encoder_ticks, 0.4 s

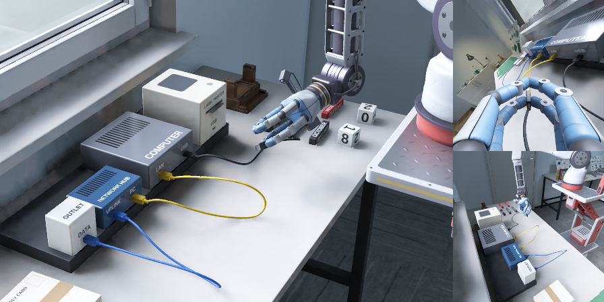R joints 38 72 115 73 73 -60, 604 -25 869, 32 91 -26, 71 -41 -58, 0, tips 18 -3 145, 18 5 146, -18 9 145, -18 -9 145. Torso joints 537. Base. Camera 3 1244 1661, 41 -75 -51, -87 -49 2
2485,2866,3358,2875,2876,1361,0,18,-3,145,18,5,146,-18,9,145,-18,-9,145,537,0,0,2048

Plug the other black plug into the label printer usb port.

2501,2864,3380,2951,2888,1430,0,18,29,121,18,-39,107,-18,-35,110,-18,35,110,537,0,0,2048
